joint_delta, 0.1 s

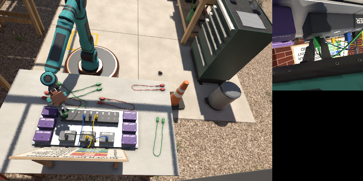R joints 2 3 114 74 36 -94, 801 97 908, 67 53 -51, -62 78 0, 16. Camera 1151 457 1889, -53 4 -85, -15 98 14

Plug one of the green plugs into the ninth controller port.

R499503500498498501484
